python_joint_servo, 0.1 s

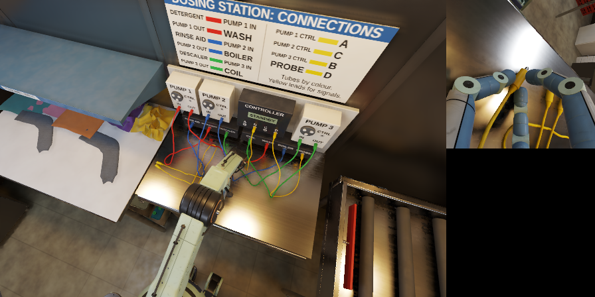R joints 2 50 76 13 93 -107, 416 38 919, -69 25 -68, -3 93 37, 15, tips 0 -15 147, 13 8 147, -14 8 147. Torso joints 280. Base. Camera 199 -141 1909, 44 20 -88, 38 -93 -2
arm.servo_j([0.039, 0.866, 1.320, 0.226, 1.626, -1.873])
arm.gripper.move(0.015)
arm.move_thumb(0.000, -0.015, 0.147)
arm.move_index(0.013, 0.008, 0.147)
arm.move_middle(-0.014, 0.008, 0.147)
torso.move(0.280)
base.move(0.000, 0.000, 0.000)

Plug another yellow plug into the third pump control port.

arm.servo_j([0.039, 0.867, 1.322, 0.226, 1.624, -1.874])
arm.gripper.move(0.009)
arm.move_thumb(0.000, -0.013, 0.145)
arm.move_index(0.009, 0.005, 0.144)
arm.move_middle(-0.009, 0.005, 0.144)
